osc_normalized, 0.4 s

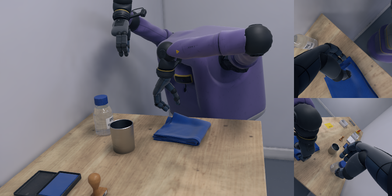R 531 133 282, 0 0 -100, 61 80 0, 34, tips 17 16 105, 26 65 106, 7 65 106. L 420 255 81, -32 35 -88, -57 67 48, 34, tips 17 -16 105, 26 -65 106, 7 -65 106. Camera 938 1148 478, -40 -85 -33, -89 45 -8

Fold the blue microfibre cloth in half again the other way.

[0.000, 0.000, 0.000, 0.000, 0.000, 0.000, 0.18, 0.000, 0.000, 0.000, 0.000, 0.000, 0.000, 0.000, 0.000, 0.000, -0.022, -0.015, -0.231, 0.192, 0.143, 0.030, 0.18, 0.000, 0.000, 0.000, 0.000, 0.000, 0.000, 0.000, 0.000, 0.000]
